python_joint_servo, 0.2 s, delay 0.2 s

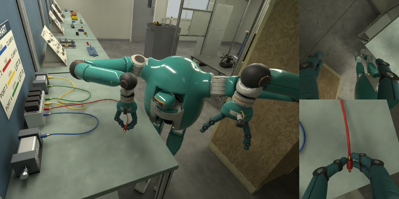R joints 93 61 -57 125 97 -98 -24, 378 -132 96, 0 0 -100, -33 95 0, 8, tips 0 -12 145, 12 12 146, -12 14 146. L joints 126 88 -80 113 -62 100 -35, 401 270 243, 0 0 -100, 0 -100 0, 126, tips 0 75 145, 12 -74 147, -12 -74 147. Torso joints 446. Base. Camera 910 134 629, -81 -25 -53, -37 92 12
right.servo_j([1.630, 1.068, -1.003, 2.190, 1.699, -1.708, -0.411])
right.gripper.move(0.008)
right.move_thumb(0.000, -0.012, 0.145)
right.move_index(0.012, 0.012, 0.146)
right.move_middle(-0.012, 0.014, 0.146)
left.servo_j([2.200, 1.535, -1.395, 1.970, -1.074, 1.746, -0.619])
left.gripper.move(0.126)
left.move_thumb(0.000, 0.075, 0.145)
left.move_index(0.012, -0.074, 0.147)
left.move_middle(-0.012, -0.074, 0.147)
torso.move(0.446)
base.move(0.000, 0.000, 0.000)

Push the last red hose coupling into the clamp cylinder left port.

right.servo_j([1.629, 1.075, -0.999, 2.202, 1.701, -1.706, -0.406])
right.gripper.move(0.000)
right.move_thumb(0.000, 0.003, 0.138)
right.move_index(0.012, 0.000, 0.141)
right.move_middle(-0.012, 0.002, 0.141)
left.servo_j([2.204, 1.536, -1.393, 1.979, -1.070, 1.747, -0.609])
base.move(0.031, 0.018, 0.013)
